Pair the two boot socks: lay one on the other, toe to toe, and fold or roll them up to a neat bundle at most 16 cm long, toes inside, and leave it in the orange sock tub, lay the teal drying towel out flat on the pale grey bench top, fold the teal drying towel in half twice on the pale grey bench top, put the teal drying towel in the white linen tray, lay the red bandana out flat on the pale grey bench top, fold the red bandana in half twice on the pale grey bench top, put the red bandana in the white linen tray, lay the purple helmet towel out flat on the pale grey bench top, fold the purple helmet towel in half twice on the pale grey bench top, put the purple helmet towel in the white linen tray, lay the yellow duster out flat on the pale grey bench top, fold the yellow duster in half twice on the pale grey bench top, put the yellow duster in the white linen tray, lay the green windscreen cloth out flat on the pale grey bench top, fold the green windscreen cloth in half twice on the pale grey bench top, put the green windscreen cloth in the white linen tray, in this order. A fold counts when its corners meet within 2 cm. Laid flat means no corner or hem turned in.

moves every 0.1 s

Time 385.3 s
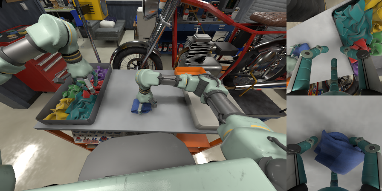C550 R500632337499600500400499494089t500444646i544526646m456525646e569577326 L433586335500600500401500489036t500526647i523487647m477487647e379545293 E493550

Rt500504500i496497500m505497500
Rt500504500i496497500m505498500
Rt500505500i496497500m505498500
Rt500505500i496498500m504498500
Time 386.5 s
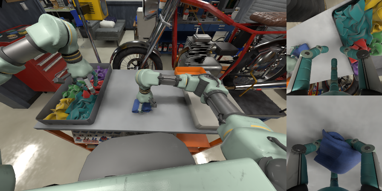C550 R500632337499600500400499494063t500461646i535520647m466520646e569577326 L433586335500600500401500489036t500526647i523487647m477487647e379545293 E493550

Rt500505500i496498500m504498500
Rt500505500i496497500m504498500
Rt500505500i496497500m504498500
Rt500505500i496498500m504498500
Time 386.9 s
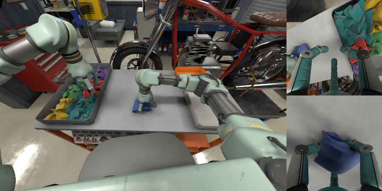C550 R500632337499600500400499494053t500467646i531518647m470517646e569577326 L433586335500600500401500489036t500526647i523487647m477487647e379545293 E493550

Rt500505500i496498500m504498500
Rt500504500i495498500m504498500
R501499499t500505500m504498500
Rt500505500i495497500m504498500
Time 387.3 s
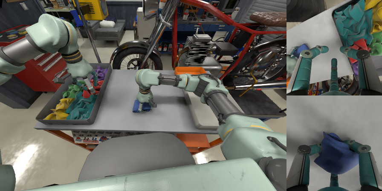C550 R500632337499600500400499494044t500473646i528516647m473516646e569577326 L433586335500600500401500489036t500526647i523487647m477487647e379545293 E493550

Rt500505500m504498500
Rt500505500i495497500m504498500
Rt500505500i495497500m504498500
Rt500505500i495497500m504498500
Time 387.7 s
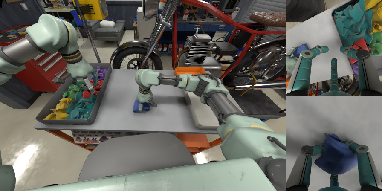C550 R500632337499600499400499494035t500479647i524514647m476514647e569577326 L433586335500600500401500489036t500526647i523487647m477487647e379545293 E493550

Rt500505500i495497500m505497500
Rt500505500i494497500m505497500
Rt500505500m505497500
Rt500506499i494496499m506497499
